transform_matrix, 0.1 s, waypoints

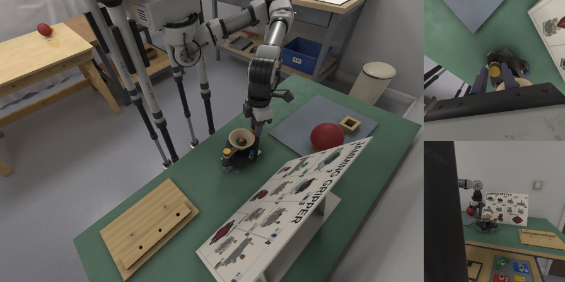R 610 -14 99, 0 0 -100, 86 -50 0, 31. Base. Camera 887 -409 618, -51 38 -77, 67 73 -9
matrix: 0.504 0.864 -0.002 0.610 0.864 -0.504 0.002 -0.014 0.001 -0.003 -1.000 0.099; gripper: 0.031
base: 0.000 0.000 0.000

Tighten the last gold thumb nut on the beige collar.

matrix: 0.508 0.861 -0.001 0.610 0.861 -0.508 0.004 -0.013 0.003 -0.003 -1.000 0.100; gripper: 0.014
